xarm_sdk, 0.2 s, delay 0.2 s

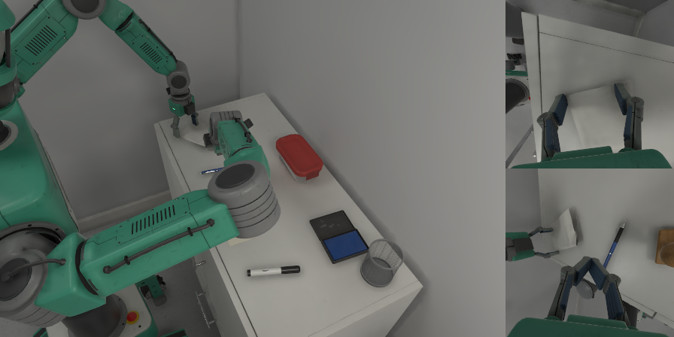R 531 26 928, 14 54 -83, -21 -80 -56, 0. L 533 259 831, 0 0 -100, 97 26 0, 75. Base. Camera 161 -704 1709, 38 56 -73, 83 -56 1
right.set_servo_cartesian([531.0, 26.1, 928.1, -146.1, 0.1, -14.4])
right.set_gripper_position(0)
left.set_servo_cartesian([532.7, 259.2, 830.5, -179.9, 0.1, 105.2])
left.set_gripper_position(551)
base.move(0.0, 0.0, 0.0)

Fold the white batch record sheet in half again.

right.set_servo_cartesian([531.0, 26.1, 928.1, -146.0, 0.1, -14.4])
right.set_gripper_position(2)
left.set_servo_cartesian([533.2, 258.4, 831.4, -179.8, 0.0, 105.1])
left.set_gripper_position(513)
base.move(-0.1, 0.1, 0.0)
